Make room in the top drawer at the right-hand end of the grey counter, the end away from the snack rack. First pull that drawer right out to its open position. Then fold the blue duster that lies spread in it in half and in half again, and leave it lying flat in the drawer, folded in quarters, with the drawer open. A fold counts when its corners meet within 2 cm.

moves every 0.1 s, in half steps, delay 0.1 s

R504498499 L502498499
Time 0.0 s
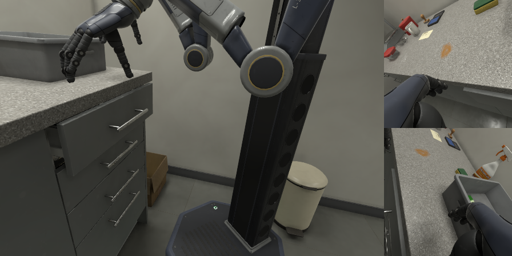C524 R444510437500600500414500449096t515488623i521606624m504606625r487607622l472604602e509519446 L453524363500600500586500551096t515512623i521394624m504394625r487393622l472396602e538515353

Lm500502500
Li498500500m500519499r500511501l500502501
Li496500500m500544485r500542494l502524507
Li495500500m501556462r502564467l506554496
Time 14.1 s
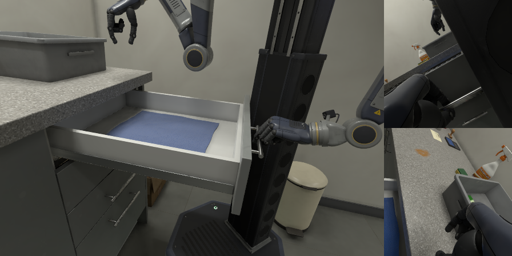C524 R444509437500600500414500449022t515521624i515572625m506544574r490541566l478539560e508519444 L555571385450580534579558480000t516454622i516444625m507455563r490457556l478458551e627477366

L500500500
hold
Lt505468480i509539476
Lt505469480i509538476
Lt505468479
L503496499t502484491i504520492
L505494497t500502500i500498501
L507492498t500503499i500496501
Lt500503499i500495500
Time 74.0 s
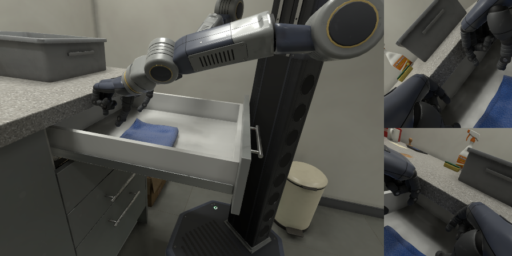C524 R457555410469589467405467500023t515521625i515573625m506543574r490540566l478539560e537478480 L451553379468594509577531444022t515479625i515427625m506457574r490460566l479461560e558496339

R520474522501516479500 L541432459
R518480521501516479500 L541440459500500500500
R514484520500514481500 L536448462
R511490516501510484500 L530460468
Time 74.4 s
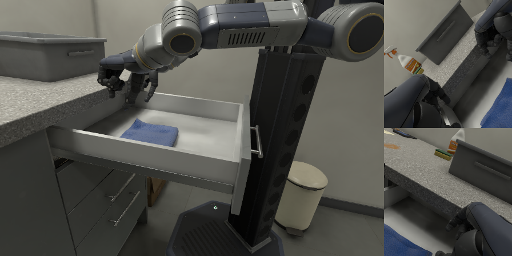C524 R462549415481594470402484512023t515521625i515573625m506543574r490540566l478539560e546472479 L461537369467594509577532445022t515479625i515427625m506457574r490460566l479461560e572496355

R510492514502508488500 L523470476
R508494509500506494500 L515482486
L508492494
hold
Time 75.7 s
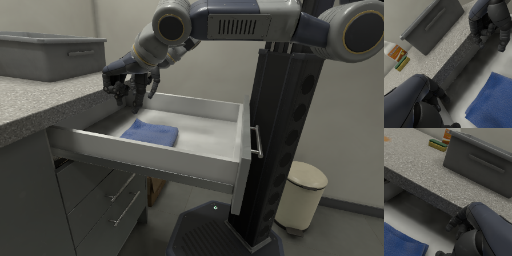C524 R463548417485595471402489516023t515521625i515573625m506543574r490540566l478539560e545471481 L463545374489599503583511446022t515479625i515427625m506457574r490460566l479461560e565497345

L500564519498498489500
L504556512
L505540510
L503520505
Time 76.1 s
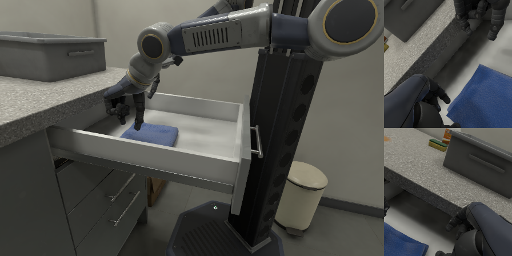C524 R463548417485595471402489516023t515521625i515573625m506543574r490540566l478539560e545471481 L463560378500600500585500447022t515479625i515427625m506457574r490460566l479461560e555496336

hold
hold
hold
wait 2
L504498501
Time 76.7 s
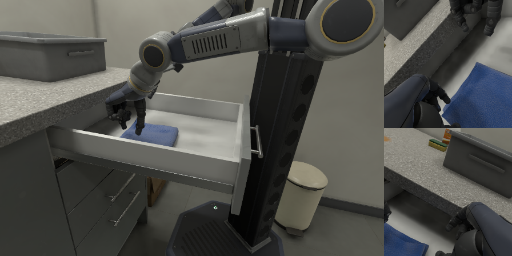C524 R463548417485595471402489516023t515521625i515573625m506543574r490540566l478539560e545471481 L463562379500600500585500447022t515479625i515427625m506457574r490460566l479461560e555496336

hold
hold
hold
L503512499
L503526499
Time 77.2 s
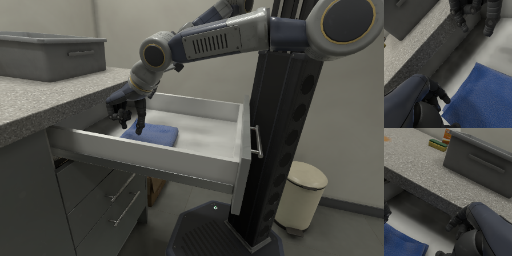C524 R463548417485595471402489516023t515521625i515573625m506543574r490540566l478539560e545471481 L463562379500600500585500447022t515479625i515427625m506457574r490460566l479461560e555496336

L500532500
L500532500
L503528499
L503522499
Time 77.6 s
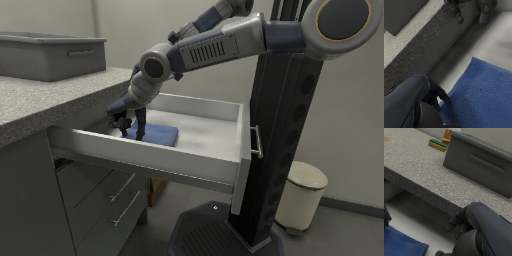C524 R463548417485595471402489516023t515521625i515573625m506543574r490540566l478539560e545471481 L463569379500600500585500447022t515479625i515427625m506457574r490460566l479461560e553495335

L502512501
hold
hold
hold
L503502499
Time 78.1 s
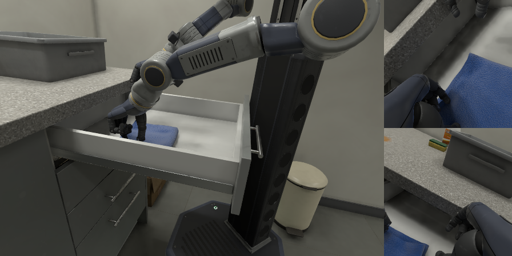C524 R463548417485595471402489516023t515521625i515573625m506543574r490540566l478539560e545471481 L463571379500600500585500447022t515479625i515427625m506457574r490460566l479461560e552495335

L503504499
L502504501
L502504501
hold
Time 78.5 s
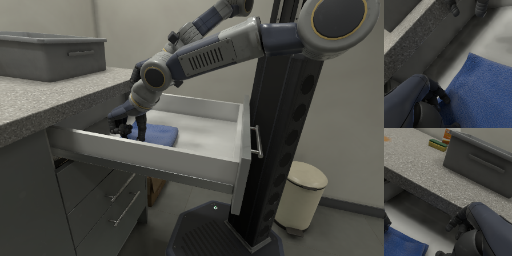C524 R463548417485595471402489516023t515521625i515573625m506543574r490540566l478539560e545471481 L463572379499600500585501447022t515479624i515427625m506457574r490460566l479461560e552495335

hold
Li499501501
hold
L503504499
L503506499
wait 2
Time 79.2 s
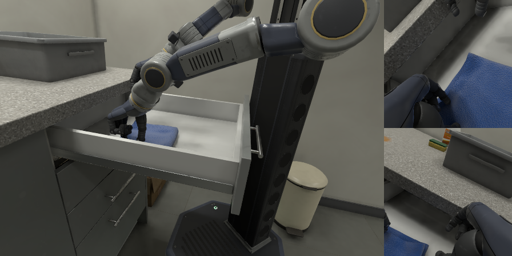C524 R463548417485595471402489516023t515521625i515573625m506543574r490540566l478539560e545471481 L463572379499600500585501447022t515479624i515428626m506457574r490460566l479461560e552495335

Lt500495500i500507500
Li500508500
Lt500495500i501509499
Lt500495500i501509499
Lt500495500i501509499
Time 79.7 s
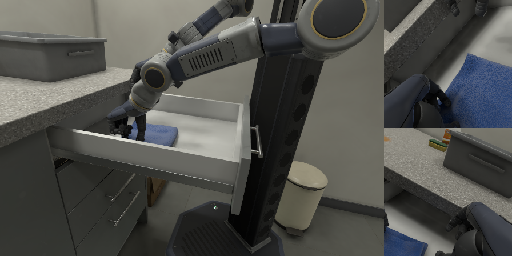C524 R463548417485595471402489516023t515521625i515573625m506543574r490540566l478539560e545471481 L463572379499600500585501447016t515476625i515434626m506457574r490460566l479461560e552495335

Lt500494500
Lt500494500i501507500
Lt500493500i501507500
Lt500492499i501507499
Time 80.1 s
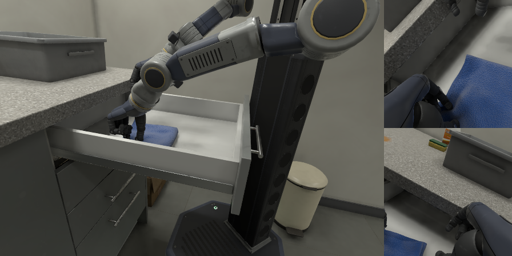C524 R463548417485595471402489516023t515521625i515573625m506543574r490540566l478539560e545471481 L463572379499600500585501447010t515473625i515440626m506457574r490460566l479461560e552495335

Lt500491499i501509498
Lt500488497i502512496
Lt502473490i505527488m500500498r500500498l500500498
Lt504460481i508539478m500500497r500500497l501500497
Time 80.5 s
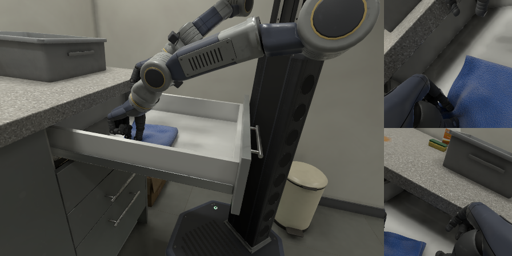C524 R463548417485595471402489516023t515521625i515573625m506543574r490540566l478539560e545471481 L463572379499600500585501447002t515468625i516446626m506456574r490460566l478461559e552495335

Lt505458478i509540474m500500497
Lm500500497r500500497l501499497
L504500499m500500497r500500497
L504492499t505459478i509539474m500500497l501500498
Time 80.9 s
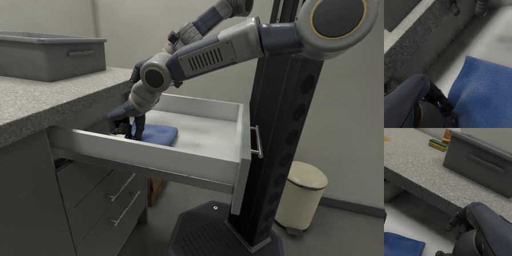C524 R463548417485595471402489516023t515521625i515573625m506543574r490540566l478539560e545471481 L463572379499600500585501447000t516466624i517448625m506456570r490460562l479460556e552495335

L504484499i509540474m500500497r500500497l500500498
L504476499m500500497l500500498
L506474500m500500497r500499497l500500498
L506474500t505460478i509541474m500500497l500499498
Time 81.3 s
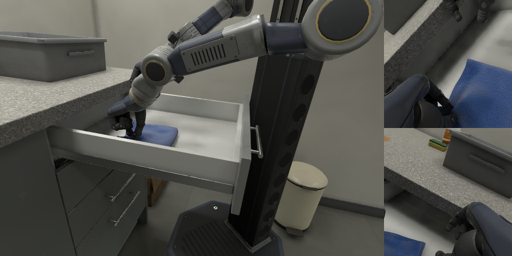C524 R463548417485595471402489516023t515521625i515573625m506543574r490540566l478539560e545471481 L463568379500600500585501447000t515465624i516447626m506456566r490460559l479460553e554495336

L505480497t505459478r500499498
L505486497m500499498r499499498
L503492499i509542473l500499499
Lr499499499
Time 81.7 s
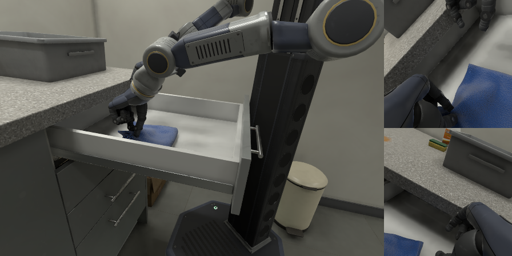C524 R463548417485595471402489516023t515521625i515573625m506543574r490540566l478539560e545471481 L464564378499600500585501447000t515465624i516447626m506456564r490459557l479459552e557496338

Lr500498499
hold
Lt505459477i509542472
hold
L499506502
L499514504
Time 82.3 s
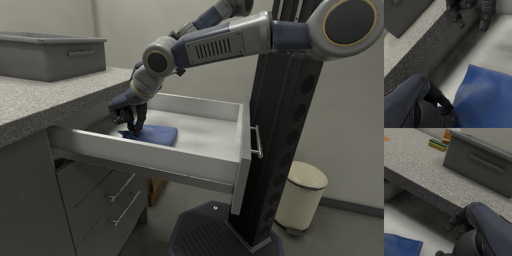C524 R463548417485595471402489516023t515521625i515573625m506543574r490540566l478539560e545471481 L464565378500600500585500447000t516464624i517447626m506455563r490457556l478458551e556496337

L496520505
L496522505
L497518503
L499514504
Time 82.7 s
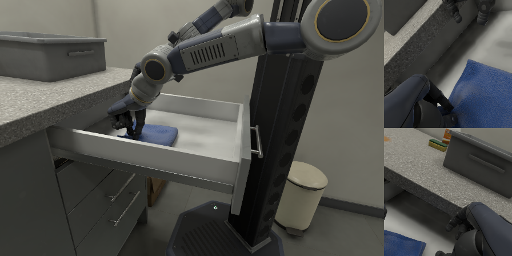C524 R463548417485595471402489516023t515521625i515573625m506543574r490540566l478539560e545471481 L463569379500600500585500447000t516464624i517448626m506455563r490457556l478458551e553495336

hold
L502502501
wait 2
Lt505460479i509541473
Lt503471487i506529484m500500502r500501502l500501501
Lt501495497i501502497m500501507r500501503l501501503
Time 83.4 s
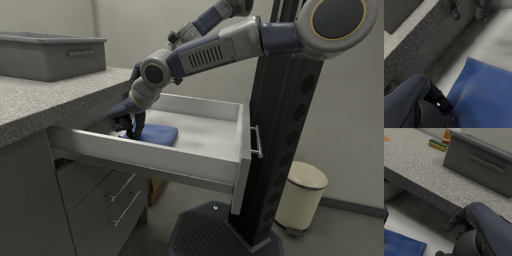C524 R463548417485595471402489516023t515521625i515573625m506543574r490540566l478539560e545471481 L463570380500600500585500447000t515465624i517448626m506455563r490457556l478458551e552495336

Lt500512500i499482500m500500508r500503508l501502507
Lt500515500i499479499m500500506r500501505l500501505
Lt499516500i498479499l500501503
Lt500509500i499491499m500500502r500500502l500500502
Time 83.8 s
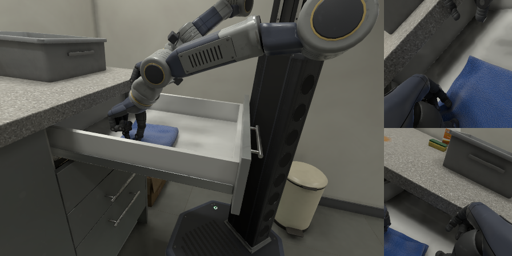C524 R463548417485595471402489516023t515521625i515573625m506543574r490540566l478539560e545471481 L463570380500600500585500447020t515477624i516428625m506456571r490459562l478461557e552495336

Li500499500m500501503
Lt500500501i500502501r500500502
Lt500492500i500503501r500500502
Lt501483497i501510498m500500498r500500499l501500499
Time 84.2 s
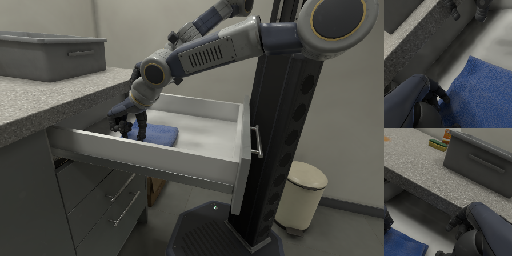C524 R463548417485595471402489516023t515521625i515573625m506543574r490540566l478539560e545471481 L463570380500600500585500447023t515480624i515427625m506457574r490459565l478461559e552495336

Lt502475494i502519495m500500497r500500497l501500497
L502496501t501484496i501513497m500500497
L502486501t500495500i500503500m500500497r500500497
L503476499t499503502i499496502m500500497r500500497l500500498
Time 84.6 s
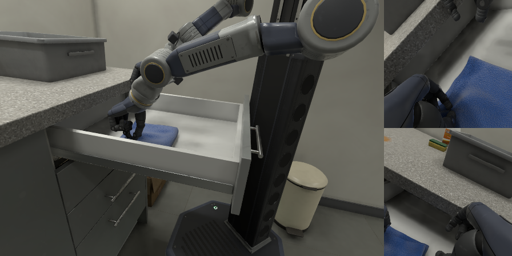C524 R463548417485595471402489516023t515521625i515573625m506543574r490540566l478539560e545471481 L463570380500600500585500447000t516460620i516441622m506457571r490459562l479461556e552495336

L503460499t499504502i499496501m500500497l500500498
L506448496i499497501m500500497r500499498l500499498
L515442488501502504500t499516502i499490502m500500506r500500506l500501505
L525442481501504509500
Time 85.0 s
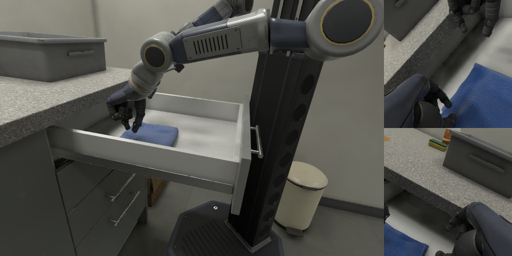C524 R463548417485595471402489516023t515521625i515573625m506543574r490540566l478539560e545471481 L463560379499600500585501447002t515464623i516436624m507457567r490459559l479460554e556496337

L529448476503506509500l500501505
L527458475503506509500
L522470480501504509500
L515478486
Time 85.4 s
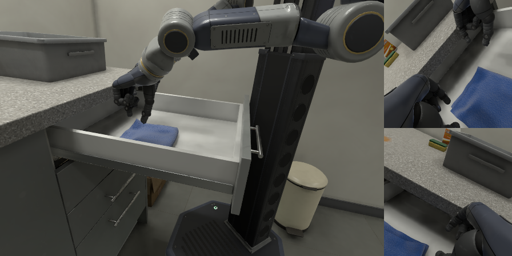C524 R463548417485595471402489516023t515521625i515573625m506543574r490540566l478539560e545471481 L469549374490600503582509444021t514478624i515428626m507457574r490459566l479461559e571496352

L509488492499502502500
hold
hold
hold
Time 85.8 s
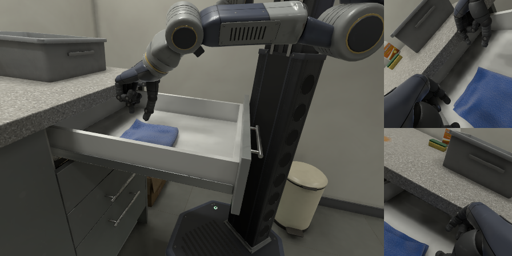C524 R463548417485595471402489516023t515521625i515573625m506543574r490540566l478539560e545471481 L470548373490599502582510443021t514478624i515428626m507457574r490459566l479461559e572496354

hold
L493508502499496496500
L482518504498494493500
L468528506498492489500
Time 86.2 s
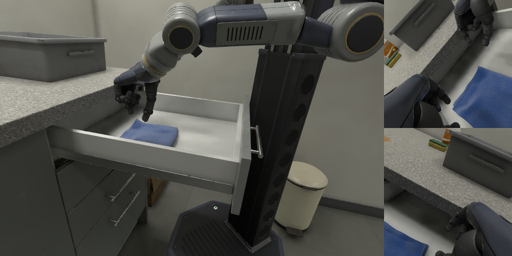C524 R463548417485595471402489516023t515521625i515573625m506543574r490540566l478539560e545471481 L468550373492600501583507445021t514478624i515428626m507457574r490459566l479461559e569497349

L461536508494490485500
L459542507494490485500e414490418
L463544509498490489500
L473540506498492493500
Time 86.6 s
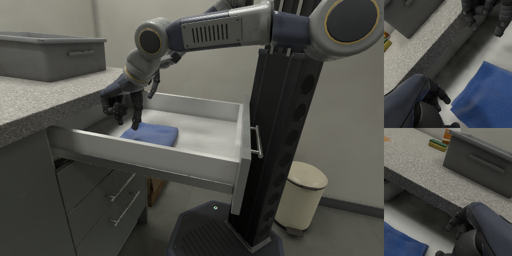C524 R463548417485595471402489516023t515521625i515573625m506543574r490540566l478539560e545471482 L460559374503600498587496451021t514478624i515428626m507457574r490459566l479461559e551495333

L485534506
L495526503
L499518502
L500508500
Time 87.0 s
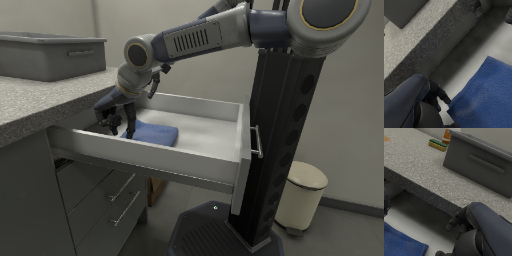C524 R463548417485595471402489516023t515521625i515573625m506543574r490540566l478539560e545471482 L458565375505600497588494452021t514478624i515428626m507457574r490459566l479461559e546493332

L500502500
hold
hold
L497506497
L492512493
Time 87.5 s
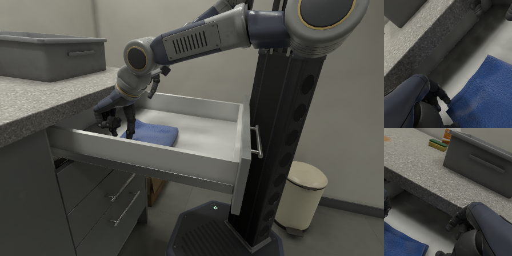C524 R463548417485595471402489516023t515521625i515573625m506543574r490540566l478539560e545471482 L457566375505600497588495452021t514478624i515428626m507457574r490459566l479461559e545493332

L494518494
L499520497
L503518499
L503512499
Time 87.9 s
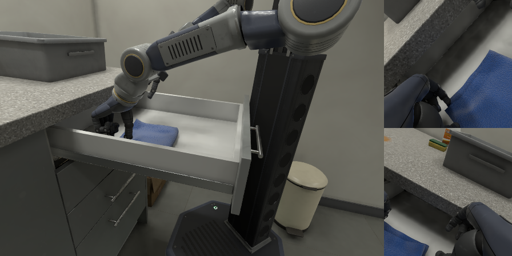C524 R463548417485595471402489516023t515521625i515573625m506543574r490540566l478539560e545471482 L456570374505600497588495452021t514478624i515428626m507457574r490459566l479461559e543493332

hold
L502500501
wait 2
Lt501494500i500506500
L504500501
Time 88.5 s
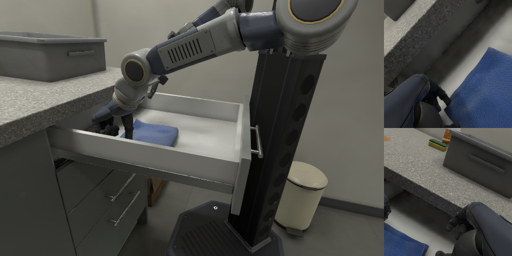C524 R463548417485595471402489516023t515521625i515573625m506543574r490540566l478539560e545471482 L456571374505600497588495452021t514478624i515428626m507457574r490459566l479461559e542493332

L503500503i500507500
L503498503t500496500i500507500
L504498501t500496500i501507500
Li501507499
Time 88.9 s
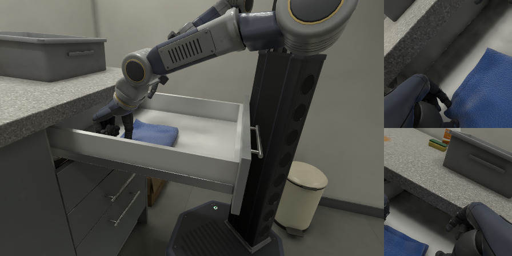C524 R463548417485595471402489516023t515521625i515573625m506543574r490540566l478539560e545471482 L456571375505600497588495452011t515472624i515436626m507457574r490459566l479461559e542493332

L504498501t500496500i501507499
Lt500496500i501506500
L504498501t500496500
L503496503t500495500i501505500
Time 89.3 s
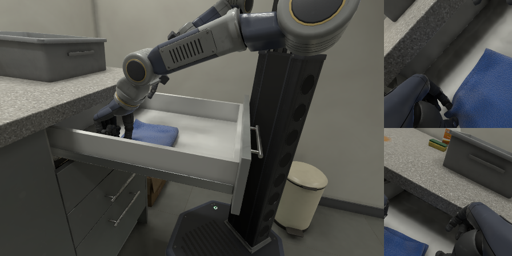C524 R463548417485595471402489516023t515521625i515573625m506543574r490540566l478539560e545471482 L457571375505600497588495452003t515468625i516443626m507457574r490459566l479461559e543493332

L503496503t500495500i501507499
L504496501t500494500i501507499
L504498501t500493499i501507498
L504498501t500492499i501508498
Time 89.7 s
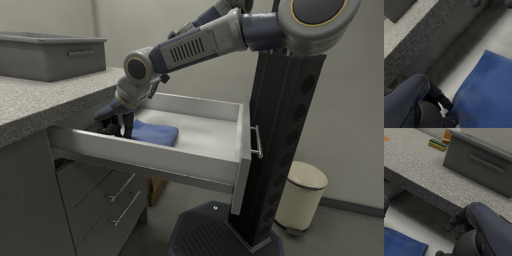C524 R463548417485595471402489516023t515521625i515573625m506543574r490540566l478539560e545471482 L457571375504600497588495452000t515466626i517445627m507457574r490459566l479461559e544493332

Lt500489497i501511497
Lt502474489i504526488m500500497r500500498l500499498
Lt504460479i508540476r500500497l501500497
L504498501t505457476i509543472m500500497l501499497
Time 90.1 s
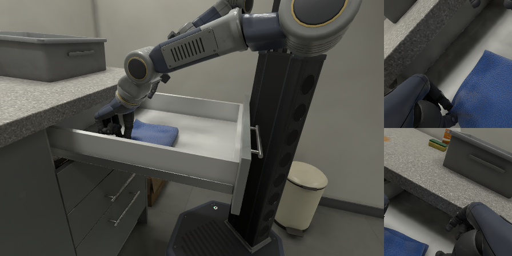C524 R463548417485595471402489516023t515521625i515573625m506543574r490540566l478539560e545471482 L457571375505600497588495452000t516464625i517447626m507457573r490459565l478461559e544493332

L504494499m500500497r500500497l501499497
L503488499m500500497r500500497
L503482499m500500497l500500498
L504478499m500500497r500500497l500500498
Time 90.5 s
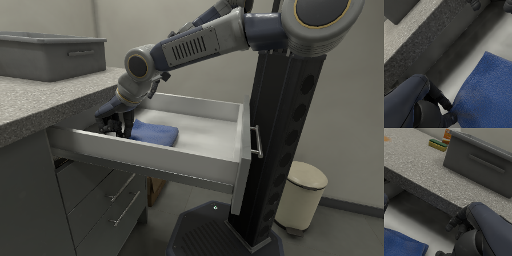C524 R463548417485595471402489516023t515521625i515573625m506543574r490540566l478539560e545471482 L457569375504600497588495452000t515463625i516447626m507457569r490459561l479460555e544493332

L504478499m500500497l500500498
L503480499m500500497r499499497l500499498
Lm500500497l500499498
L502496501r500499498
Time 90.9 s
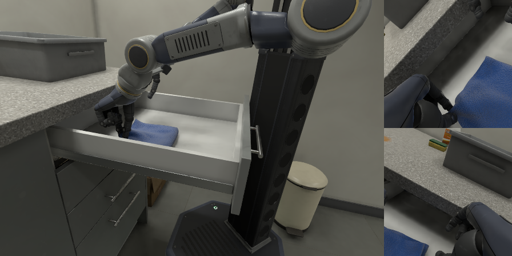C524 R463548417485595471402489516023t515521625i515573625m506543574r490540566l478539560e545471482 L458565375504600498588495453000t515463625i516447626m507457566r490459558l479459553e547494333

Lm500499498r500499498
Ll500499499
Lm500499499r500499499
L504504501m500499499
L504508501
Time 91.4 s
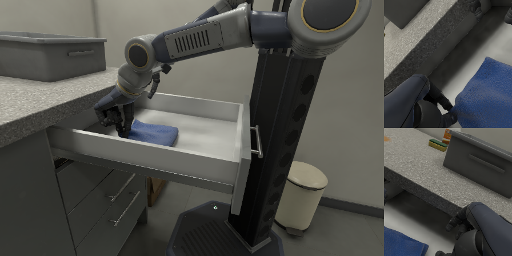C524 R463548417485595471402489516023t515521625i515573625m506543574r490540566l478539560e545471482 L458565375504600497588495452000t515463625i516447626m507455563r490458556l478458551e547494333

L506512502
L506514502
L508516503e497498495
L506514502
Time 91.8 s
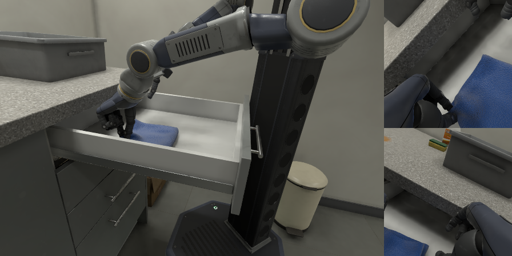C524 R463548417485595471402489516023t515521625i515573625m506543574r490540566l478539560e545471482 L459568376505600497588495452000t515463625i516447626m507455563r490458556l478458551e547494333

L504510499
L504508501
hold
hold
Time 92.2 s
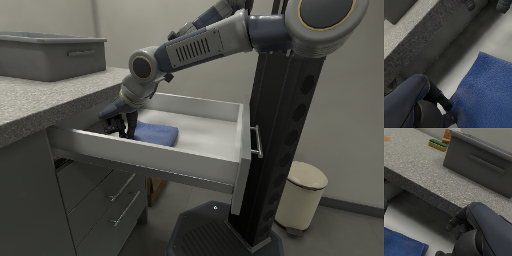C524 R463548417485595471402489516023t515521625i515573625m506543574r490540566l478539560e545471482 L459570376505600497588495452000t515463625i516447626m507455563r490458556l478458551e546494332

hold
L500498500
L496498501
hold
L496498499
hold
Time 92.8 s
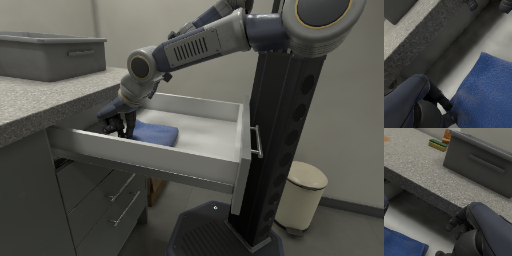C524 R463548417485595471402489516023t515521625i515573625m506543574r490540566l478539560e545471482 L458570376504600498588495453000t515463625i516447626m507455563r490458556l478458551e545493332

hold
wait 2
L502500501t505459477i509542473
Lt504471485i506530484m500501503r500500502l500501501
Lt501496496i501503496m500502507r500502506l501502505
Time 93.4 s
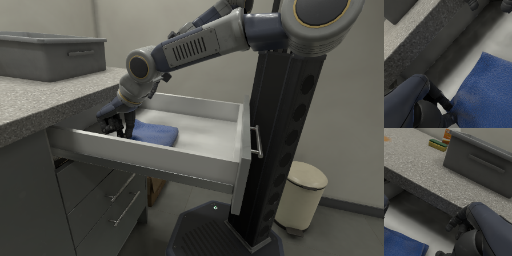C524 R463548417485595471402489516023t515521625i515573625m506543574r490540566l478539560e545471482 L458570376504600497588495452000t515463625i516447626m507455563r490458556l478458551e544493332

Lt500514499i499480500m500501507l501503506
Lt500516500i499479499m500501508r500502508l501502506
Lt499518501i498479499m500501504l500501504
Lt499509501i499492500m500501503r500500503l500500502
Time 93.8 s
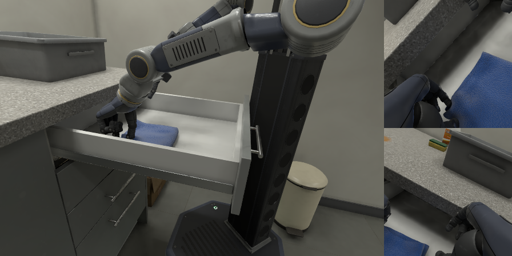C524 R463548417485595471402489516023t515521625i515573625m506543574r490540566l478539560e545471482 L458570376505600497588495452020t515478624i515427625m507457572r490460565l479461558e544493332

Lt500502500i499500500m500499502r500500501l500500502
Li500503501
Lt500498500
hold
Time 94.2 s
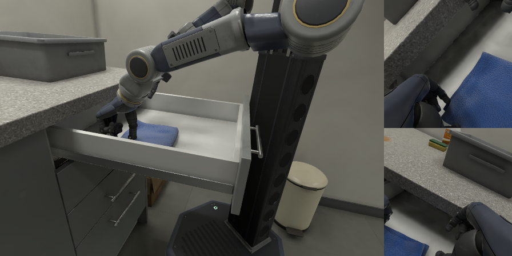C524 R463548417485595471402489516023t515521625i515573625m506543574r490540566l478539560e545471482 L458570376505600497588495452023t515479624i515427626m507456574r490460566l479461560e544493332

L502498501
L502496501
L504484499
L509470499
L514456496501502503500
